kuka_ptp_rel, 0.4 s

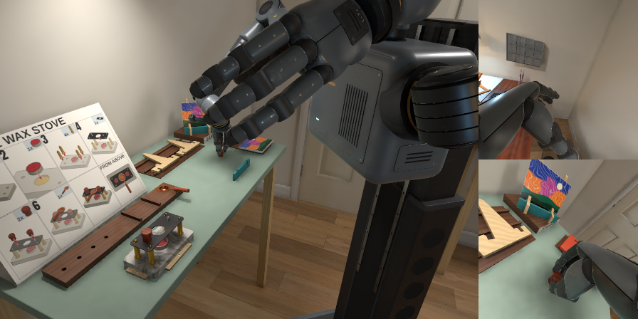R joints 35 111 -81 113 -115 70 -33, 254 -543 31, 1 0 -100, -50 -87 0, 16, tips 17 31 123, 25 64 124, 6 64 124, -13 41 58. L joints 75 142 -36 143 -86 58 -58, 427 263 485, 71 -34 -61, -47 -88 -5, 96, tips 17 13 122, 29 -106 123, 6 -107 125, -18 -107 121. Torso joints 673. Base. Camera 506 568 563, -25 -86 -45, -96 27 3

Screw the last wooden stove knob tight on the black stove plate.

R: PTP_REL {A1 2.10, A2 1.53, A3 4.03, A4 9.51, A5 -4.80, A6 4.20, A7 -2.98}
R: GRIP(1.9)
L: PTP_REL {A1 -0.21, A2 -0.23, A3 0.17, A4 -0.10, A5 -0.14, A6 0.11, A7 0.14}
